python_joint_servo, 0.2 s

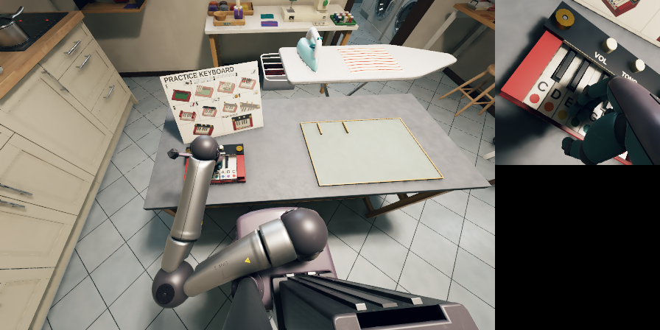R joints -105 99 -110 122 96 98 -11, 315 282 59, -37 10 -93, 93 0 -37, 29, tips 15 24 125, 24 69 126, 7 68 125, -10 40 66, -21 39 59. Torso joints 580. Base. Head -4 60. Camera 6 151 669, 50 -4 -87, -8 -100 0
arm.servo_j([-1.827, 1.725, -1.924, 2.124, 1.669, 1.710, -0.190])
arm.gripper.move(0.029)
arm.move_thumb(0.015, 0.024, 0.125)
arm.move_index(0.024, 0.069, 0.126)
arm.move_middle(0.007, 0.068, 0.125)
arm.move_ring(-0.010, 0.040, 0.066)
arm.move_little(-0.021, 0.039, 0.059)
torso.move(0.580)
base.move(0.000, 0.000, 0.000)
head.move(-0.077, 1.048)

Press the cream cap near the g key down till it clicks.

arm.servo_j([-1.825, 1.727, -1.918, 2.128, 1.668, 1.710, -0.194])
arm.gripper.move(0.034)
arm.move_index(0.024, 0.072, 0.126)
arm.move_middle(0.007, 0.074, 0.127)
